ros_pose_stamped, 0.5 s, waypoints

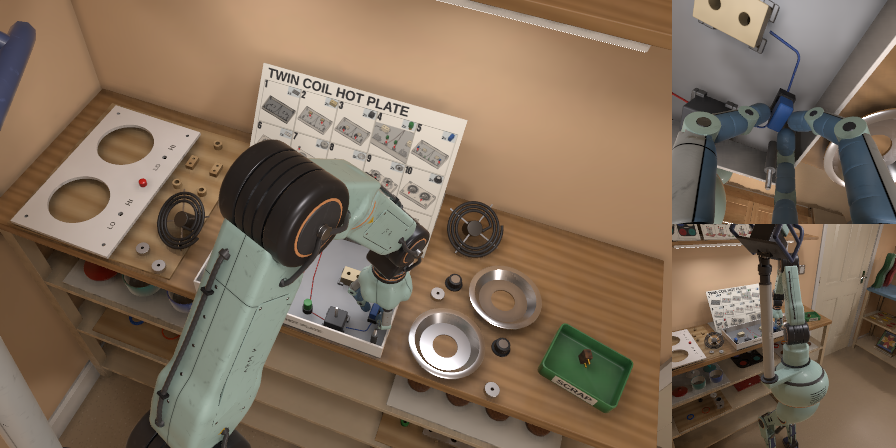R 367 -149 42, 1 2 -100, -6 -100 -2, 17, tips 0 -23 145, 9 8 143, -11 9 144. Base. Camera -177 -218 1030, 57 17 -80, 35 -94 5
pose: {position: {x: 0.3672, y: -0.1493, z: 0.0418}, orientation: {x: -0.999, y: 0.030, z: -0.004, w: 0.010}}
gripper: {position: 0.0166}
thumb: {thumb_x: 0.0000, thumb_y: -0.0230, thumb_z: 0.1455}
index: {index_x: 0.0093, index_y: 0.0076, index_z: 0.1427}
middle: {middle_x: -0.0109, middle_y: 0.0086, middle_z: 0.1437}
base: {forward: 0.0000, left: 0.0000, turn_left: 0.000}

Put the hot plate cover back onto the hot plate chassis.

pose: {position: {x: 0.3665, y: -0.1491, z: 0.0858}, orientation: {x: -1.000, y: 0.026, z: -0.003, w: 0.010}}
gripper: {position: 0.0371}
thumb: {thumb_x: 0.0000, thumb_y: -0.0266, thumb_z: 0.1456}
index: {index_x: 0.0238, index_y: 0.0132, index_z: 0.1460}
middle: {middle_x: -0.0232, middle_y: 0.0136, middle_z: 0.1462}
base: {forward: 0.0000, left: -0.0005, turn_left: 0.000}
